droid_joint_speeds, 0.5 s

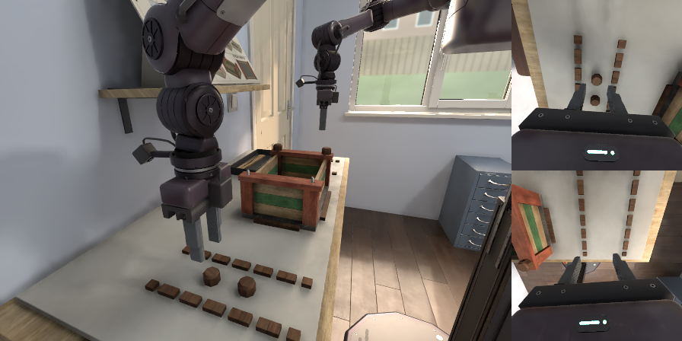R joints 89 42 -108 109 -73 -7 145, 425 -167 178, 0 0 -100, 17 -98 0, 60. L joints 76 63 -107 74 -59 1 108, 469 458 86, 0 0 -100, 9 -100 0, 40. Torso joints 948. Camera 251 702 323, 43 -83 -34, -89 -45 -3

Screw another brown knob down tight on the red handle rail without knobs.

[0.00, 0.00, 0.00, 0.00, 0.00, 0.00, 0.00, 0.46, -0.22, -0.17, -0.01, -0.24, 0.20, 0.04, -0.03, 0.64, 0.000]
